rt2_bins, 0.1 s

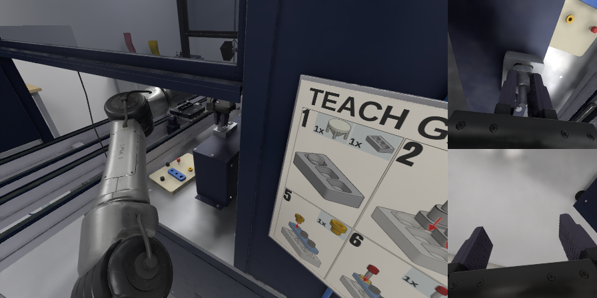R 221 -130 629, 0 0 -100, 0 100 0, 94. L 221 790 1050, 0 0 -100, -81 58 0, 18. Base. Head 85 33. Camera 168 89 1377, 7 84 -54, 100 -9 0

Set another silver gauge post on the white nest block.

0 128 128 128 128 128 128 0 128 127 127 128 128 128 254 128 128 128 128 128
